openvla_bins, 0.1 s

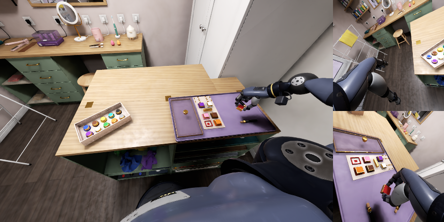R 385 -24 586, 0 62 78, -69 -57 45, 13, tips 15 26 124, 15 64 126, 6 45 62, -10 43 55, -22 42 51. L -514 81 220, 0 62 78, 60 63 -49, 96, tips 15 12 123, 21 -106 124, 4 -106 125, -13 -107 122, -28 -104 102. Camera 532, 0 -62 -78

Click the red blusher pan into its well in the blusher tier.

119 130 126 128 119 117 0 128 128 128 128 128 128 128 128 128 128 128 128 128 128 128 128 128 128 128 128 128 255 128 128 128 128 128 128 128 128 128 128 128 128 128 128 128
